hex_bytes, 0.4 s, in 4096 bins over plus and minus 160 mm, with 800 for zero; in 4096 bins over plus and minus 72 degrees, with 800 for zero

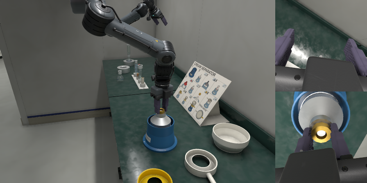R 104 456 801, -1 100 0, -86 -1 -52, 35. L 197 141 1706, 54 75 37, 58 -2 -81, 94. Base. Camera 642, -1 41 91, 100 2 0

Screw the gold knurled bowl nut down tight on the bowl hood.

8057FA8017FB7F79F2ACA800800800800800800000800800800
